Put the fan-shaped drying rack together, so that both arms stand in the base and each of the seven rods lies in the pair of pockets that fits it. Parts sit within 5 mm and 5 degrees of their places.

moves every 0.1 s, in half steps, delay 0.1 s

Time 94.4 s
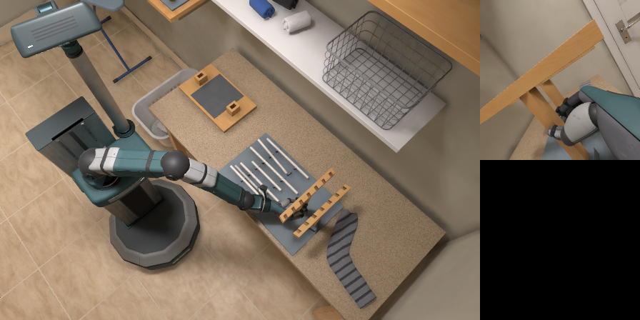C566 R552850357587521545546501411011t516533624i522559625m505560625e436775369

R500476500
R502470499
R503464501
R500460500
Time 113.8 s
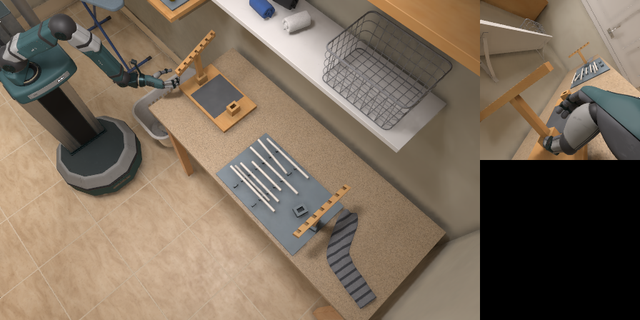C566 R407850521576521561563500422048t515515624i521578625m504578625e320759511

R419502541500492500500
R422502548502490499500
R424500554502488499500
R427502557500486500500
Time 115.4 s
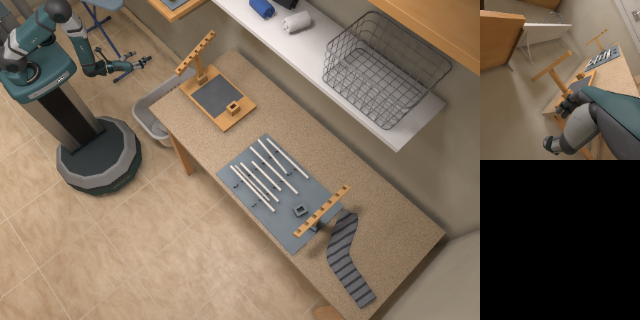C566 R364850551559521578580500440048t515515624i521578625m504578625e315754528

B504500500
B508500500
B513500500
B517500500
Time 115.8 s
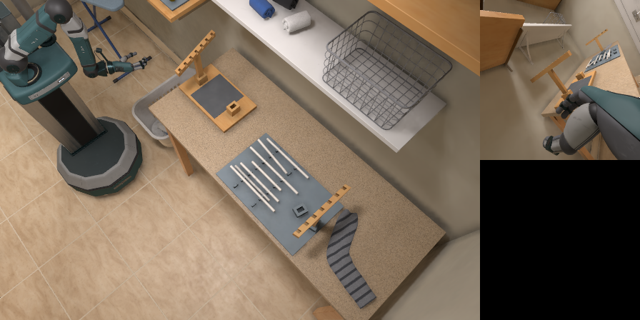C566 R365850550559521578580500440048t515515624i521578625m504578625e316754527

B521500500
B526500500
B530500500
B534500500
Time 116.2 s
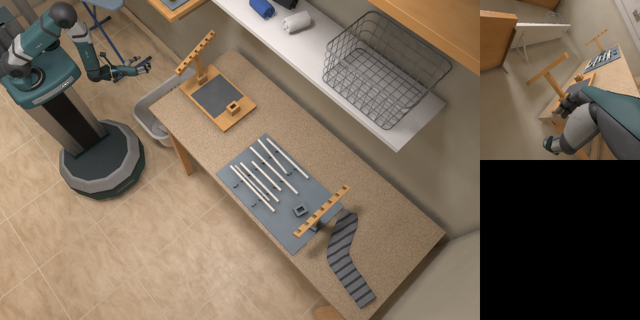C566 R372850543559521578580500440048t515515624i521578625m504578625e321754521

B538500499
B542500499
B546500499
B549500500
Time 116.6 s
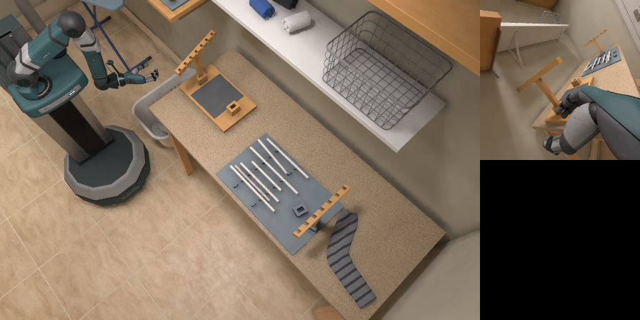C566 R383850530559521578580500440048t515515624i521578625m504578625e332754509

B553500500
B556500500
B559500499
B562500499
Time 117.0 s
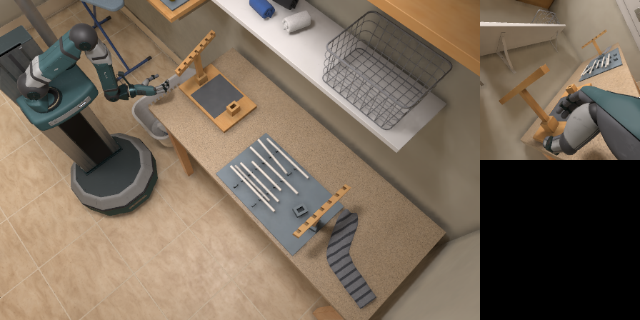C566 R398850513559521578580500440048t515515624i521578625m504578625e346754492

B565500499
B567500500
B569500500
B571500499
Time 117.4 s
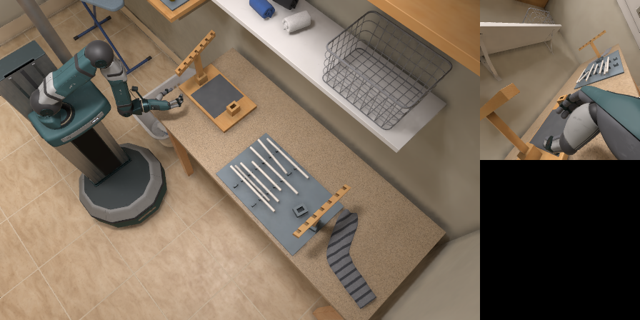C566 R416850492559521578580500440048t515515624i521578625m504578625e364754472

B573500499
B574500499
B576500500
B577500499
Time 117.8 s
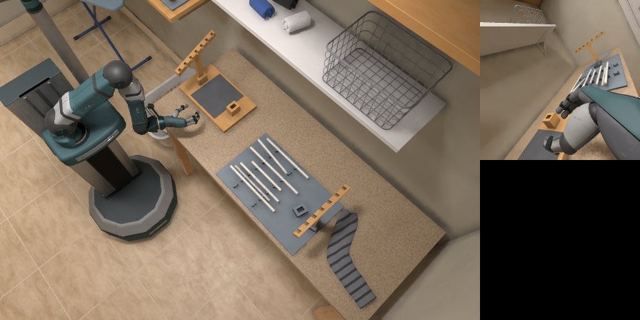C566 R436850468559521578580500440048t515515624i521578625m504578625e384754448

B578500499
B578500499
B578500500
B578500499
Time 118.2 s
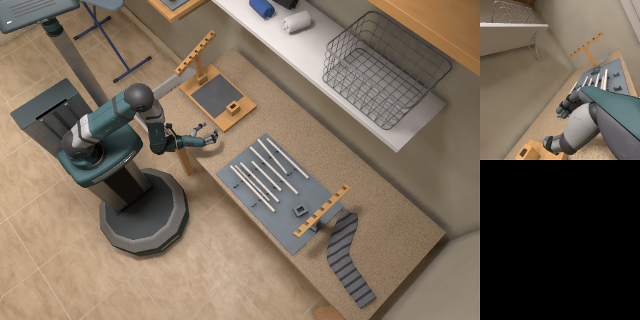C566 R458850443559521578580500440048t515515624i521578625m504578625e406754424

B578500499
B577500499
B576500500
B575500500
